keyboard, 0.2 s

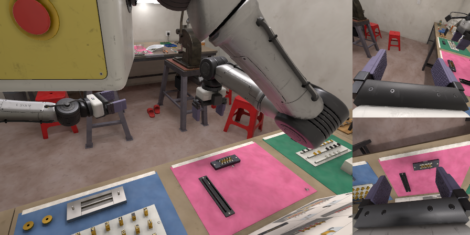R 132 358 645, 0 100 0, 91 0 42, 94. L -219 333 691, 77 0 64, 64 0 -77, 94. Base. Camera 554, 2 51 86, 100 -3 0

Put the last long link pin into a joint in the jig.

esc
